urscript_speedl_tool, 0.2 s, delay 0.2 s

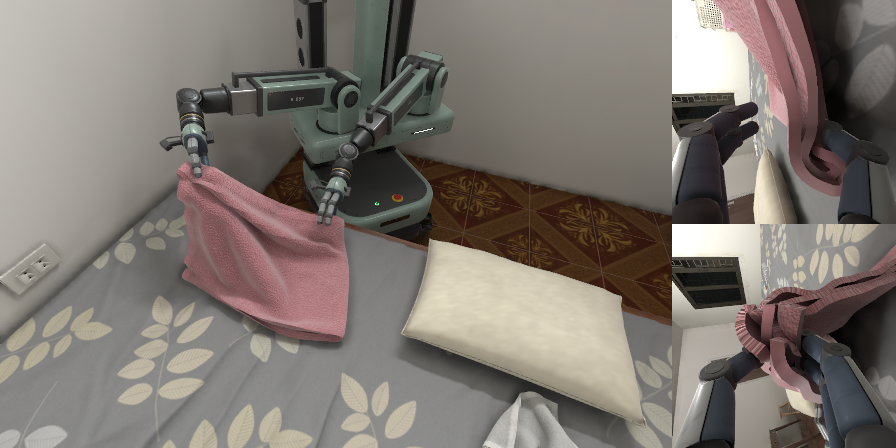R -322 512 637, 28 31 -91, -9 95 29, 10, tips 0 -20 147, 12 6 148, -12 7 148. L -21 689 646, -25 33 -91, 7 94 33, 55, tips 0 37 145, 12 -36 147, -12 -36 146. Camera 775, 1 73 69, 100 -1 0

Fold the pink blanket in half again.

speedl(in_tool([0.041, 0.002, -0.007, -0.01, 0.07, 0.03]), a=5) # right
rq_move(255) # right
set_thumb([0.000, 0.000, 0.000]) # right
set_index([0.000, 0.000, 0.000]) # right
set_middle([0.000, 0.000, 0.000]) # right
speedl(in_tool([0.002, -0.015, -0.009, 0.14, 0.01, 0.02]), a=5) # left
rq_move(147) # left
set_thumb([0.000, 0.000, 0.000]) # left
set_index([0.000, 0.000, 0.000]) # left
set_middle([0.000, 0.000, 0.000]) # left
